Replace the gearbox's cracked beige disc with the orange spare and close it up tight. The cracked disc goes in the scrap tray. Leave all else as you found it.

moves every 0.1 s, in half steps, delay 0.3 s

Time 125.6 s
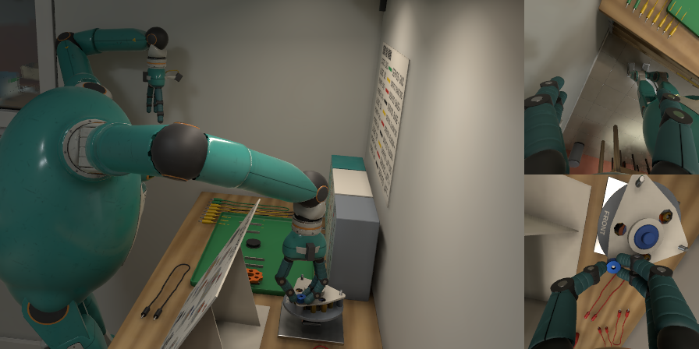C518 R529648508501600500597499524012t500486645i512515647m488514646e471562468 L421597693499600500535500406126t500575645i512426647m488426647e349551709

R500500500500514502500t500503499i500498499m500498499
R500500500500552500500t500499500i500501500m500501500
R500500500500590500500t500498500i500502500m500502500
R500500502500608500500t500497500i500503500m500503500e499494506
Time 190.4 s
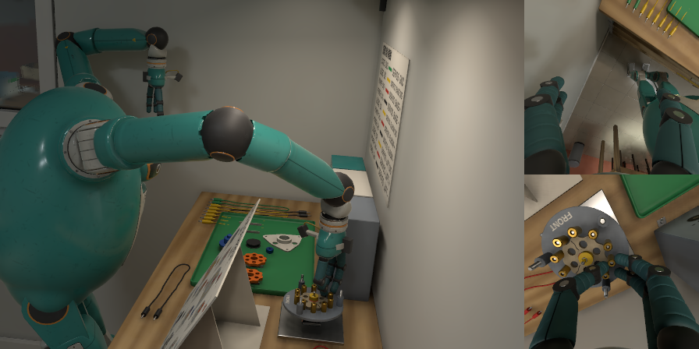C518 R546653525502600504555496584006t500488646i512512647m488510647e488559488 L421597693499600500535500406126t500575645i512426647m488426647e349551709

R500496500t500508497i500493498m500497498
R500480500
R500462502
R498452500
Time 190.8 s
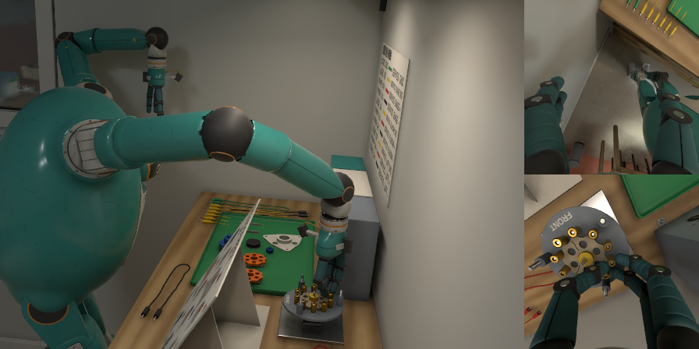C518 R546652525502600504555496584003t500490645i512512647m488507646e488559487 L421597693499600500535500406126t500575645i512426647m488426647e349551709

R494452499500498500500i500493498
R482464502500496500500
R467476508500492500500
R458484530498484500500
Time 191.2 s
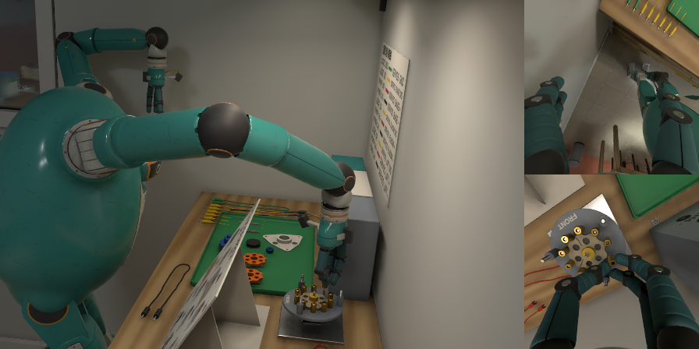C518 R545644525502600504554495584000t500491645i512512647m488504645e485555485 L421597693499600500535500406126t500575645i512426647m488426647e349551709

R455488560498476500500e500482510
R457494588500470500500e518482533
R462500608500468500500
R467510615499466502500
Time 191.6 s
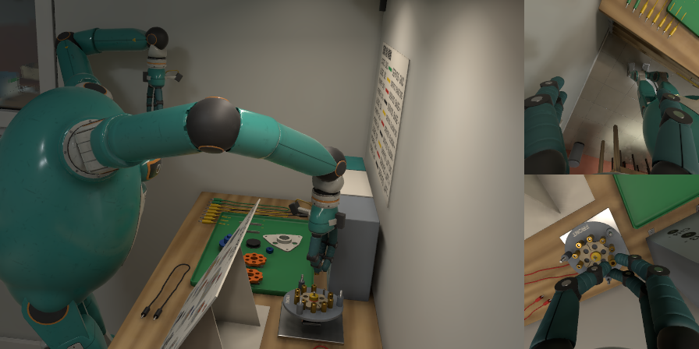C518 R538639530502600503546496588000t500491645i512512647m488504645e483552484 L421597693499600500535500406126t500575645i512426647m488426647e349551709

R472512617500464500500
R476520617500466500500
R480526618500466500500
R486534616502468501500e537512598
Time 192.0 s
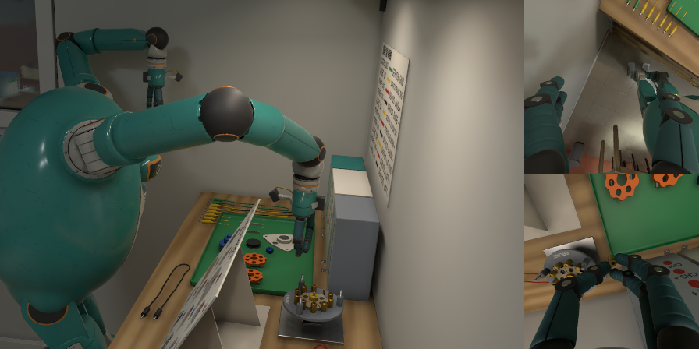C518 R530640553501600503523497597000t500491645i512512647m488504645e491550497 L421597693499600500535500406126t500575645i512426647m488426647e349551709

R491544611502468501500e534524599
R497554599502470500500t500504499i500492497
R501566582500472500500
R507564556501478498500
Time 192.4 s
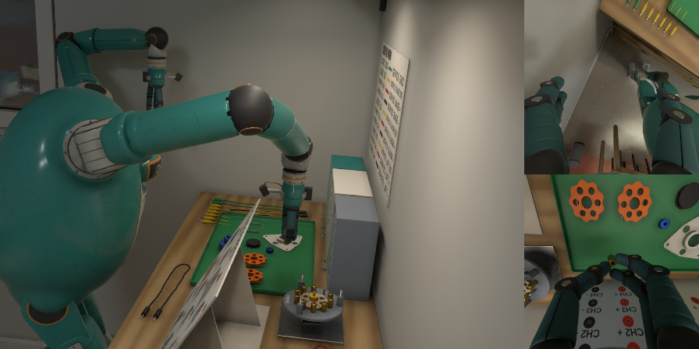C518 R526646579500600504498496600000t500491645i512512647m488504645e499554518 L421597693499600500535500406126t500575645i512426647m488426647e349551709

R507558531501484498500
R505544511502492500500
R502530501
R502514500
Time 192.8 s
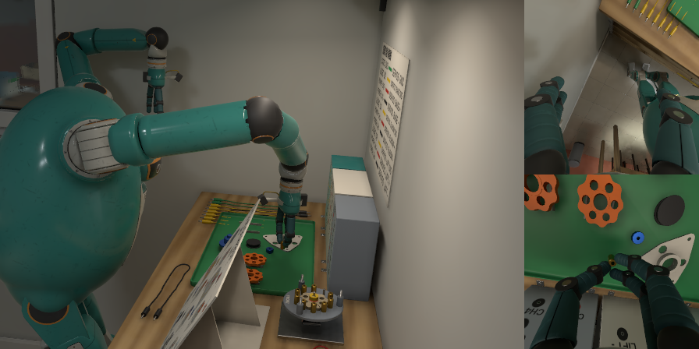C518 R526660594499600504479496598000t500491645i512512647m488504645e503564532 L421597694499600500535500406126t500575645i512426647m488426647e349551709

R500504500
hold
hold
Rt500503499i500494498
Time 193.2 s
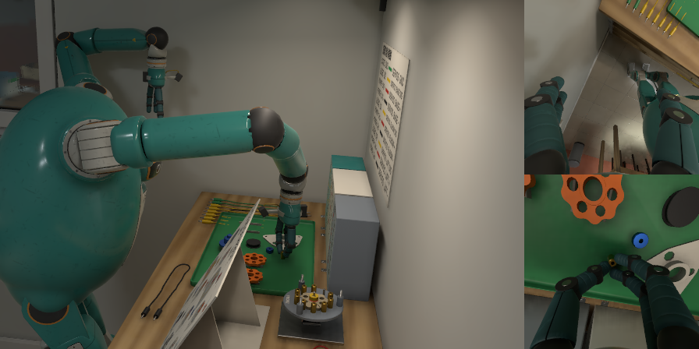C518 R526665595499600504477495597000t500491645i512512647m488504645e504567533 L421597693499600500535500406126t500575645i512426647m488426647e349551709

Rt500501499i500498499
Rt500499500i500501500m500501500
Rt500498500i500502500m500503500
Rt500497500i500503500m500504500
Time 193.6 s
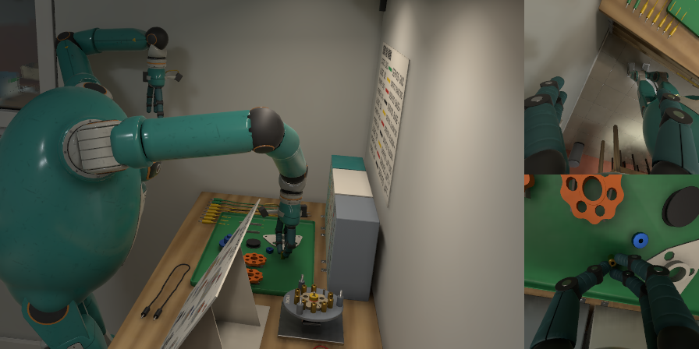C518 R526665595499600504477495597001t500490645i512512647m488504645e504567533 L421597693499600500535500406126t500575645i512426647m488426647e349551709

Rt500496500i500504500m500505500
Rt500495500m500508501
Ri500501500
Rm500506501
